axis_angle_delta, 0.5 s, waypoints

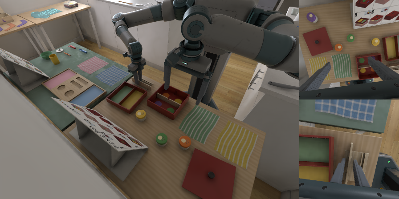R 451 -322 34, -1 -1 -100, -100 0 1, 26. L 638 89 315, 0 0 -100, 0 -100 0, 128. Base. Camera 1022 235 722, -52 -42 -75, -61 79 -3

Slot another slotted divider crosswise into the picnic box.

right position: 0.1 -0.1 0.0; rotation: 0.73 0.68 0.09 0.1; gripper: 0.7
left position: 0.0 0.0 0.0; rotation: -0.07 -1.00 0.04 0.1
base: 0.0 0.0 0.0
